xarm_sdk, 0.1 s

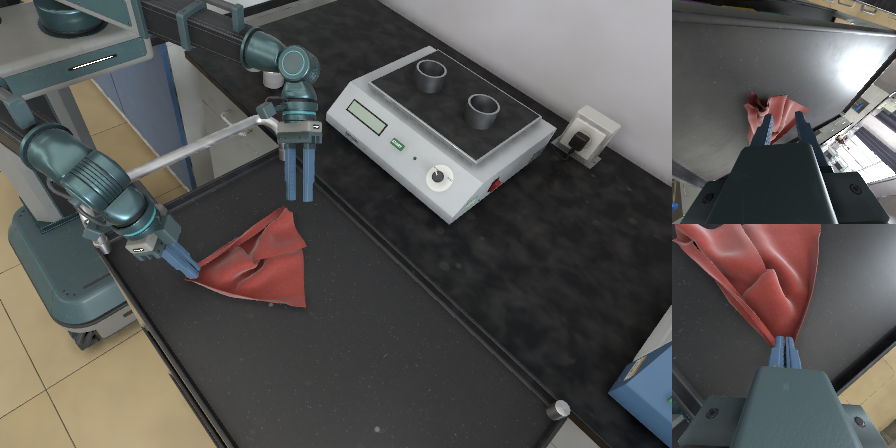R 721 56 878, 28 29 -91, 71 -70 0, 2. L 729 293 926, 57 -42 -71, 82 27 50, 32. Camera 1148 -79 1580, -39 46 -79, 66 74 11
right.set_servo_cartesian([721.4, 56.5, 877.5, -179.8, -24.0, 45.3])
right.set_gripper_position(18)
left.set_servo_cartesian([728.7, 293.0, 925.8, 144.9, 29.8, 88.9])
left.set_gripper_position(340)

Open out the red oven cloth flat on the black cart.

right.set_servo_cartesian([721.4, 56.4, 877.3, -179.8, -24.1, 45.3])
right.set_gripper_position(0)
left.set_servo_cartesian([745.3, 290.6, 926.9, 140.2, 23.3, 82.3])
